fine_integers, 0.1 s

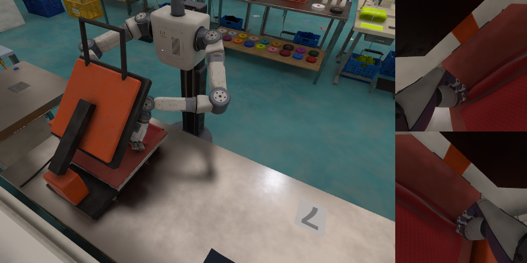R 627 -126 887, 0 0 -100, 100 1 0, 0, tips 15 41 124, 21 52 126, 3 47 125, -13 47 121, -28 49 109. L 625 123 887, 0 0 -100, -100 -1 0, 0, tips 15 -43 125, 22 -53 127, 2 -48 125, -12 -47 122, -27 -49 109. Base. Camera 1067 700 1712, -60 -33 -73, -50 87 2
62675,-12616,88681,22031,22353,-25,0,1521,4124,12447,2103,5249,12627,292,4673,12519,-1255,4697,12137,-2752,4897,10932,62454,12269,88732,-22329,22070,-69,0,1498,-4306,12463,2233,-5339,12655,194,-4830,12512,-1246,-4722,12198,-2721,-4896,10936,0,0,0

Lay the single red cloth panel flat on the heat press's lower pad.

62788,-12684,88481,22179,22307,56,0,1621,3724,12248,2103,6049,12527,292,6173,12519,-1355,6797,12337,-2952,6497,11032,62463,12164,88531,-22379,22121,11,0,1598,-3806,12263,2133,-6139,12555,294,-6330,12612,-1346,-6622,12298,-2921,-6896,11036,0,21,-1
